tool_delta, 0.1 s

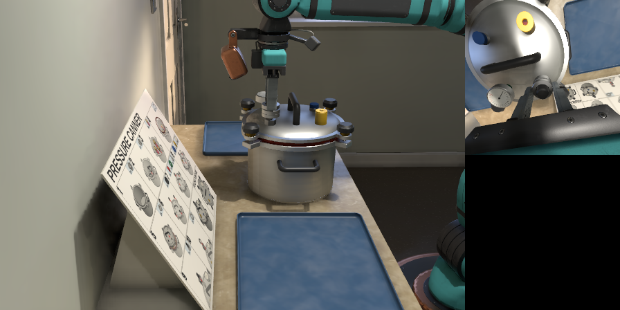R 86 351 1092, 0 100 0, 2 0 -100, 38. Camera 1439, 0 40 92, 100 0 0

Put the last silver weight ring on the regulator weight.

R500500500500500500514
